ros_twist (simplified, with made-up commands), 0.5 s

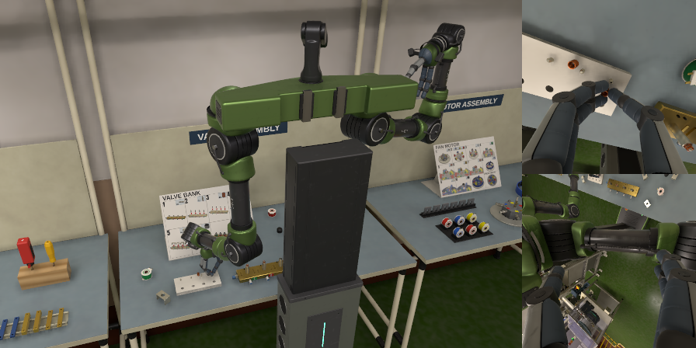R 164 -449 1665, -18 50 -85, 36 -77 -53, 126, tips 0 -75 146, 12 74 147, -12 74 147. L 360 267 864, 0 0 -100, 26 -97 0, 0, tips 0 7 145, 12 -9 146, -12 -9 147. Base. Camera -1059 483 2111, 84 -26 -48, -30 -95 0

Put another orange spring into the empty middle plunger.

right_twist: {linear: {x: 0.000, y: 0.000, z: 0.000}, angular: {x: 0.00, y: 0.00, z: 0.00}}
right_gripper: {position: 0.126}
right_thumb: {thumb_x: 0.000, thumb_y: 0.000, thumb_z: 0.000}
right_index: {index_x: 0.000, index_y: 0.000, index_z: 0.000}
right_middle: {middle_x: 0.000, middle_y: 0.000, middle_z: 0.000}
left_twist: {linear: {x: -0.028, y: -0.165, z: 0.116}, angular: {x: -0.02, y: 0.15, z: -0.60}}
left_gripper: {position: 0.000}
left_thumb: {thumb_x: 0.000, thumb_y: 0.000, thumb_z: 0.000}
left_index: {index_x: 0.000, index_y: 0.000, index_z: 0.000}
left_middle: {middle_x: 0.000, middle_y: 0.000, middle_z: 0.000}
cmd_vel: {linear: {x: 0.000, y: 0.000}, angular: {z: 0.000}}
